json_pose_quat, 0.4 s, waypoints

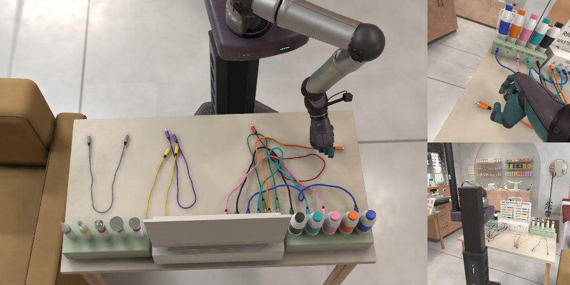R 362 232 844, 11 35 -93, 96 -29 0, 12, tips 17 28 106, 17 66 108, 6 43 74, -10 40 66, -21 39 59. Base. Camera 1097 -319 2581, -44 8 -90, 22 98 -1
{"arm": {"position": [0.362, 0.232, 0.844], "rotation": [0.111, -0.790, -0.584, -0.152], "gripper": 0.012, "thumb": [0.017, 0.028, 0.106], "index": [0.017, 0.066, 0.108], "middle": [0.006, 0.043, 0.074], "ring": [-0.010, 0.040, 0.066], "little": [-0.021, 0.039, 0.059]}, "base": [0.000, 0.000, 0.000]}

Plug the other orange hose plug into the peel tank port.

{"arm": {"position": [0.353, 0.261, 0.804], "rotation": [0.069, -0.794, -0.597, -0.094]}}
